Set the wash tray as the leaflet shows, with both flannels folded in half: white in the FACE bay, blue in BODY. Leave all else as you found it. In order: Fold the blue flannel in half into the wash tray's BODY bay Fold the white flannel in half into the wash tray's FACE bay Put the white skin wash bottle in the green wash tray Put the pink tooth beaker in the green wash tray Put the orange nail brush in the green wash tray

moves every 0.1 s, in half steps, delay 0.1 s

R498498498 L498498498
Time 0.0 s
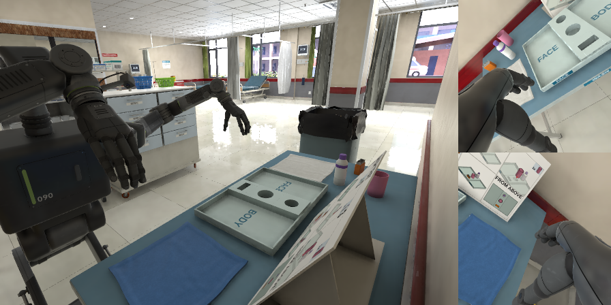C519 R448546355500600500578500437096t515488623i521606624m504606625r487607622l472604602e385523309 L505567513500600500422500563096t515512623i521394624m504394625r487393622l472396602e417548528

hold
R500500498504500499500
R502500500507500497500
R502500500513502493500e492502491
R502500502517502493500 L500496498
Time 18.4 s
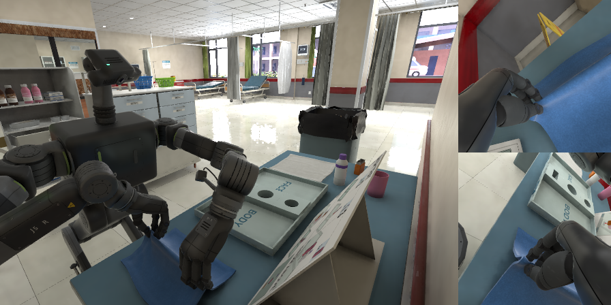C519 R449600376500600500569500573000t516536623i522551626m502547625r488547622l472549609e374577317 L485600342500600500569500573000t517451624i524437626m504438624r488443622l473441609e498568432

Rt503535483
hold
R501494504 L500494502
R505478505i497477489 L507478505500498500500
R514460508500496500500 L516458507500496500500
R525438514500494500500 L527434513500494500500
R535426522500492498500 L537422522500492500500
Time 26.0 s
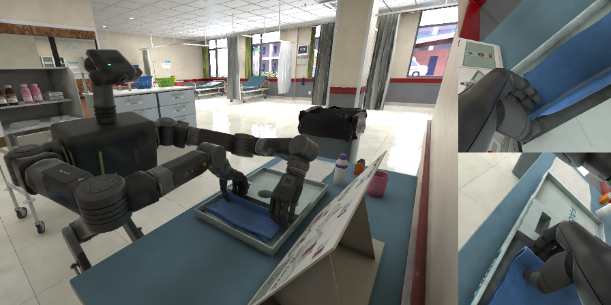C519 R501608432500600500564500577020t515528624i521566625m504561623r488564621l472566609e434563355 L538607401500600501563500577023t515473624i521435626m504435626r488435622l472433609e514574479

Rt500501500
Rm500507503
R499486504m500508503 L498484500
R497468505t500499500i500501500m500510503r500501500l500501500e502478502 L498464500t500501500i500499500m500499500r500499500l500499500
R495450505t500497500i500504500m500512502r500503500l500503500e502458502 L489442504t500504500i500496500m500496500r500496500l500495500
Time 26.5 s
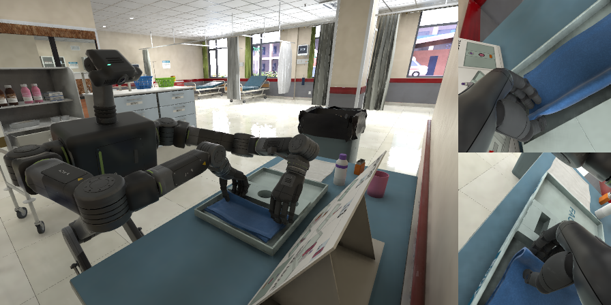C519 R501605433500600500564500577023t515529624i521565625m504568626r488565622l473567609e434562355 L539604401500600500563500578022t515472624i521435625m504435626r487434622l472433609e514573478

R490440502t500498500i500502500m500502500r500502500l500502500e497440496 L477430508t500501500i500499500m500499499r500499500l500499500
R474448505t500494500i500506500m500502499r500506500l500506500e492444491 L455446519t500505500i500495500m500495499r500495500l500495500
R453472511m500500499e489464486 L430480529t500509500i500491500m500491500r500491500l500491500
R444494515t500493500i500506500m500503499r500506500l500506500e488484482 L423506535
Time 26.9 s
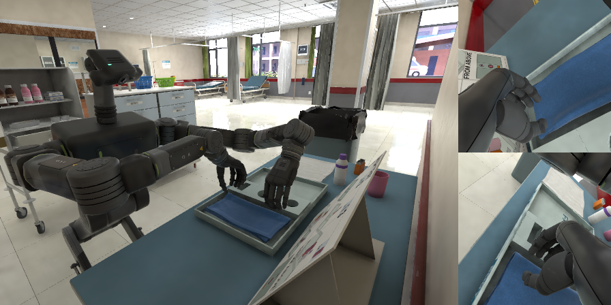C519 R497596434501600500564500577032t515524624i521570625m504572626r488570622l472572609e434552354 L532595404501600500563499577030t515476624i521431625m504431625r487430622l472428609e515570482

R448500514t500494500i500505500m500504499r500505500l500506500e489492484 L434508531e494512556
R463500509m500503500r500504500e492496487 L457504520l500499500
R482498503l500502500
hold
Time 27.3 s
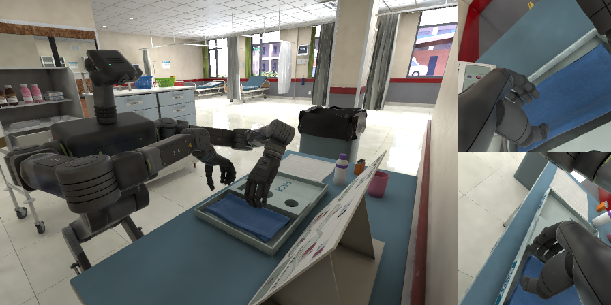C519 R489596436501600500564500577043t515518624i521576625m504576625r488576622l472579609e432550351 L521596410501600500563499577044t515483624i521424625m504424625r487423622l472421609e513572493

R498498498 L498498498
R498498500502500500500
hold
hold
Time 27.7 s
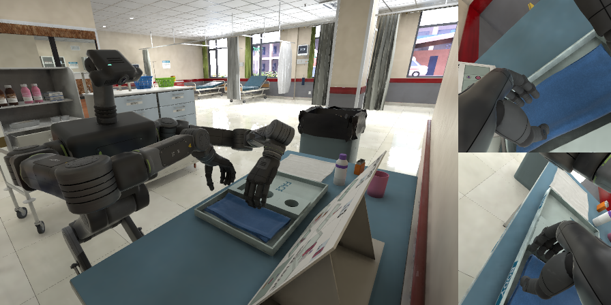C519 R489596436501600500564499577043t515518624i521576625m504576625r488577622l472579609e432550351 L521596409500600500563500577044t515483624i521424625m504424625r487423622l472421609e513572493

hold
R496498499
B500502500
B500507500
B501514500
R501498504 B501521500
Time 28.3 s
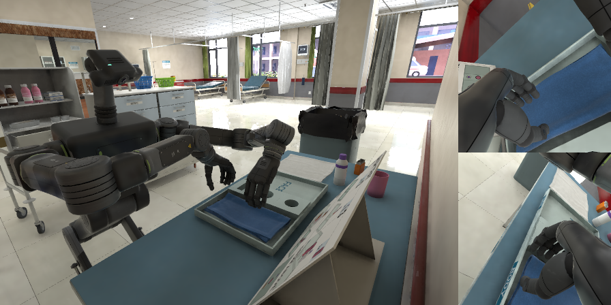C519 R489596437501600501564499577043t515518624i521576625m504576625r488577622l472579609e433550353 L522596410500600501563499577044t515483624i521424625m504424625r487423622l472421609e515572496

B501528500
B502535500
B502540500
B502546501
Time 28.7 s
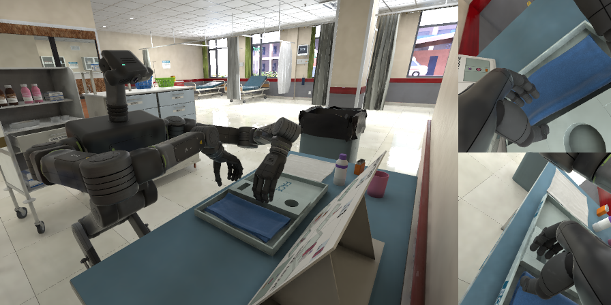C519 R497596446501600501564499577043t515518624i521576625m504576625r488577622l472579609e440550360 L529596419500600501563499577044t515483624i521424625m504424625r487423622l472421609e522572503

B503551501
B503555500
B503557500
B503560500
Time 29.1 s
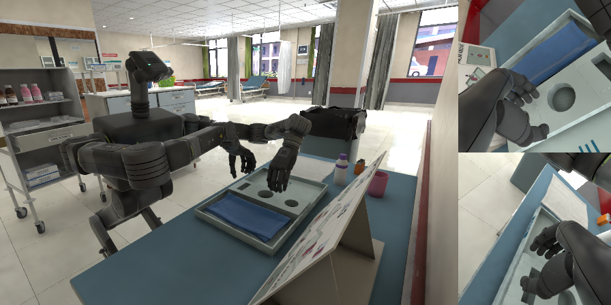C519 R514596464501600501563499577043t515518624i521576625m504576625r488577622l472579609e458550381 L546597437500600500563500578044t515483624i521424625m504424625r487423622l472421609e540572523

B503563501
B503564500
B503564500
B503565500
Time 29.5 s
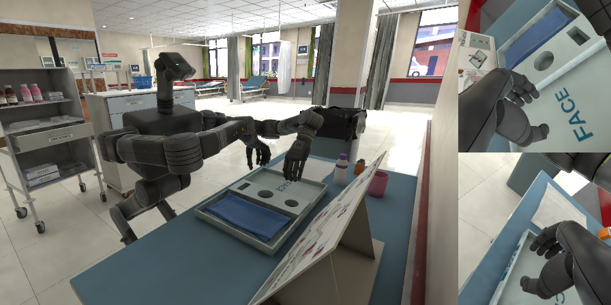C519 R529596482501600501563499577043t515518624i521576625m504576625r488577622l472579609e472550396 L562596455500600500563500578044t515483624i521424625m504424625r487423622l472421609e554572539

B503564501
B504561501
B503558501
B503555500
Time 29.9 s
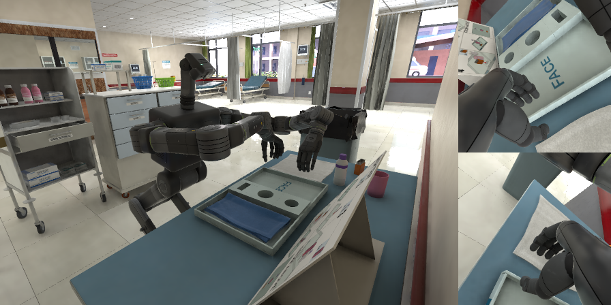C519 R547596502501600500563499577043t515518624i521576625m504576625r488577622l472579609e490550416 L580596475500600500563500578044t515483624i521424625m504424625r487423622l472421609e572572559

B502551500
B502546500
B502540500
B502534500
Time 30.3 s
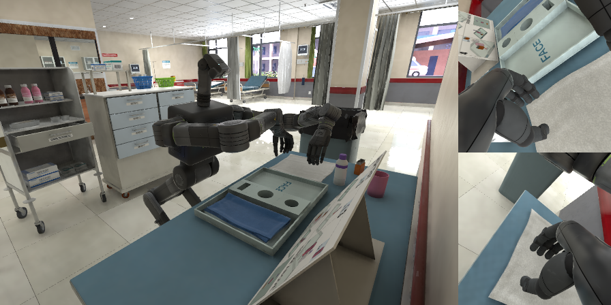C519 R562596519501600501563499577043t515518624i521576625m504576625r488577622l472579609e505550433 L595596492500600500563500578044t515483624i521424625m504424625r487423622l472421609e586572576

B501528500
B501522500
B501514500
B501507500
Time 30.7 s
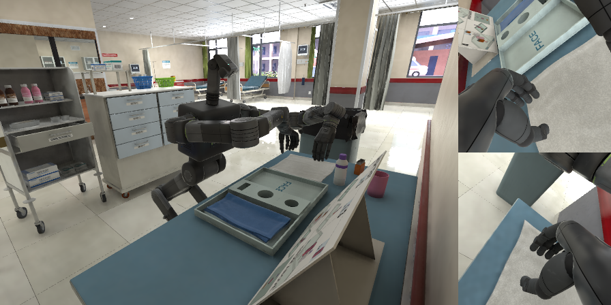C519 R571596529501600500563499577043t515518624i521576625m504576625r488577622l472579609e514550443 L604596502500600500563500578044t515483624i521424625m504424625r487423622l472421609e596572586

hold
hold
hold
hold
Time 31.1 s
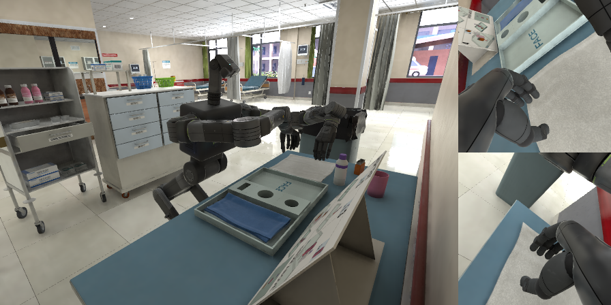C519 R571596529501600501563499577043t515518624i521576625m504576625r488577622l472579609e514550443 L604596502500600501563499578044t515483624i521424625m504424625r487423622l472421609e596572586

R498502502 L500500500
R498516498 L507512493
R497532496 L515530483
R499550496500500500500 L524548475
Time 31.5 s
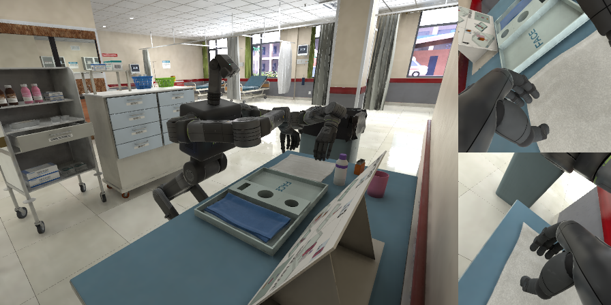C519 R572598529501600500563499577043t515518624i521576625m504576625r488577622l472579609e515551443 L605597502500600500563500578044t515483624i521424625m504424625r487423622l472421609e596573586

R502558498 L526556475
R500552498 L519554482
R498538498 L509542492
R496522499 L500526498
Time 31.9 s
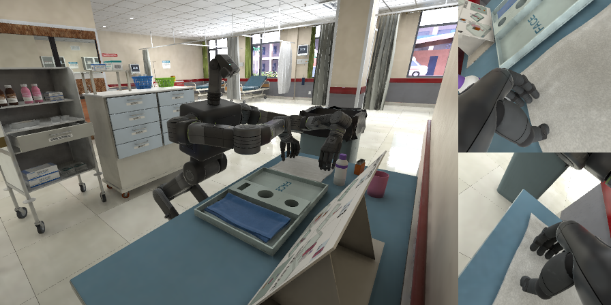C519 R572609529500600501563499578043t515518624i521576625m504576625r488577622l472579609e515557443 L610608497500600501563500578044t515483624i521424625m504424625r487423622l472421609e596577581

R496510501 L498510500
R498504500 L498504500
L498504500500500500500t500499500
Rt501500500i500501501
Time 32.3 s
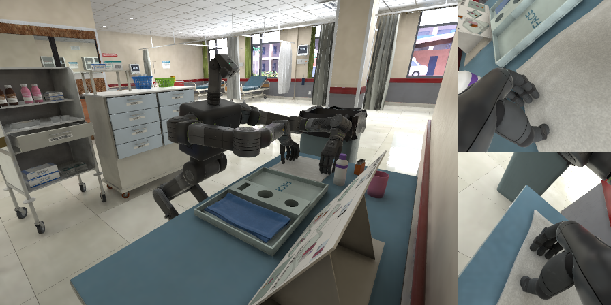C519 R572612529501600500563499577043t514517624i521575625m504576625r488577622l472579609e515559443 L610611497500600500563500578044t515483624i521424625m504424625r487423622l472421609e595578581

Rt501503500i500499500m500498500r500497500l500496500 L498504500t500497500i500502500m500502500r500503500l500502500
Rt501505500i500496500m500495500r500495500l500494500 Lt500495500i500504500m500504500r500506500l500504500
Ri500496500r500495500l500494500 Ll500504500
Rm500495500r500495500l500494500 Li500504500m500504500r500506500l500504500
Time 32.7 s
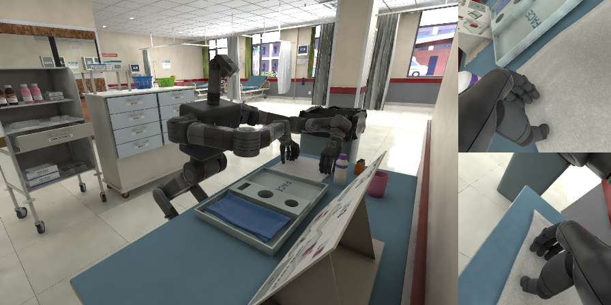C519 R572612529501600501563499577041t514518624i521574625m504574625r488572622l472573609e515559443 L610611497500600500563500578042t515482624i521425625m504426625r487428622l472425609e595578581

Rt501505500i500495500m500495500r500495500l500495500 Lt500495500i500505500m500505500r500506500l500505500
Ri500495500m500495500r500495500l500495500 Lr500506500l500505500
Rt500505500i500495500m500494500r500495500l500495500 Lt500494500i500505500m500505500r500506500l500505500
Rt500506500i500494500m500494500r500495500l500495500 Lt500494500i500506500m500505500r500506500l500505500
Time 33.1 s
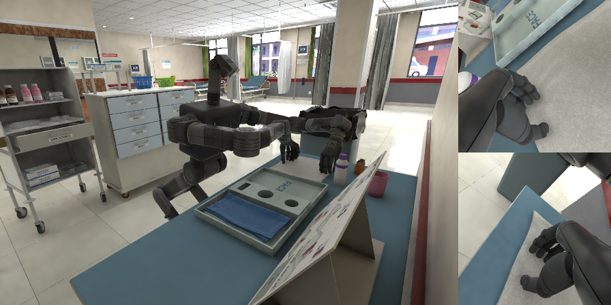C519 R572611529501600501563499577037t515520625i521571626m504571626r488566622l472567609e515559443 L610611497500600499563501578038t515481625i521427626m504428626r487436622l472431609e595578580

Rt500506500i500494500m500493500r500495500l500495500 Lt500494500i500506500m500506500r500506500l500506500
Rt501507500i500493500m500498499r500495500l500495500 Lt500493499i500507499m500501499r500506500l500506500
Rt501507500i500493500r500495500l500495500 Lt500492499i500508499m500500499r500506500l501506500
Rt501508500i500492500r500495500l501495500 Li500508499r500506500l501506500
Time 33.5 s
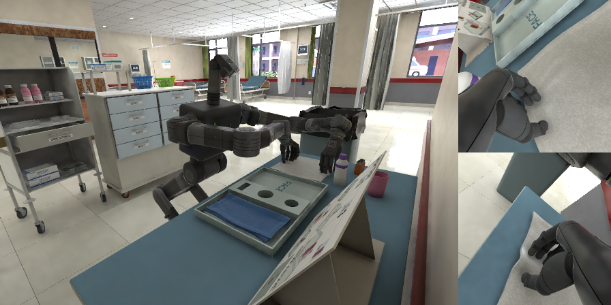C519 R572611529501600501563499578029t514523625i521566627m504569626r488559622l472560609e515559443 L610611496500600499563501578031t514476625i521430626m504429625r487443622l472438609e595578580

Rt501504499i500495499r500498500 Lt501494500i500503499r500506500l500506500
Rt501516496i500488497m500494499l500501500 Lt500495500r500506499l500506500
R496502499t503528490i499481493m500490497 L501504504t500494500r500506499l500506500
Rt504537484i499476491m500488496 Lt500493500i499502500l500506500
